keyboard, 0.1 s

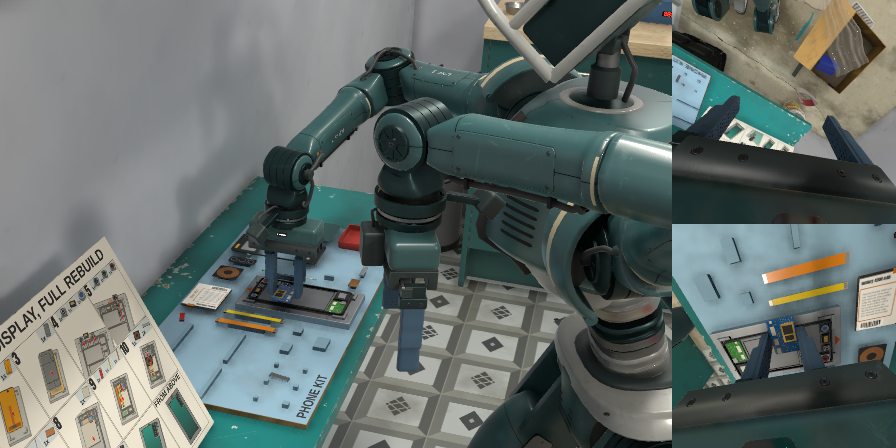R -50 786 1413, 0 100 0, -96 0 27, 33. L 87 527 873, 0 100 0, 7 0 -100, 110. Base. Camera 1625, 2 43 90, 100 -4 0

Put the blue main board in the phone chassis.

R> a7 f2 w11 x4
